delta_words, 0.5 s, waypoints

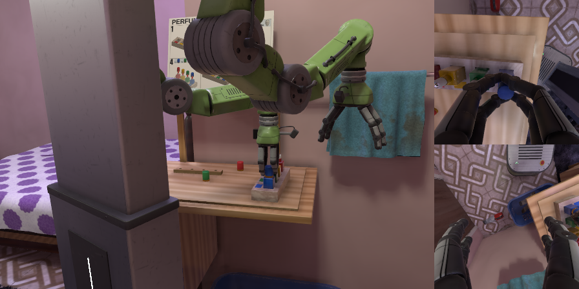R 340 234 927, 1 100 2, -76 0 65, 126, tips 18 -74 147, 18 74 147, -18 74 147, -18 -74 147. L 149 371 1107, 0 100 0, -29 0 -96, 0, tips 20 -3 142, 18 -10 148, -18 1 142, -18 9 148. Base. Camera 472, -1 24 97, 100 4 0

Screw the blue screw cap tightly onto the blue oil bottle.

R right 0 tipaway 0t500500500i500500500m500500500r500500500 L right 1 up 3 away 1 tipaway 0 open 21t499523504i500491499m500481504r500509499 B500500500
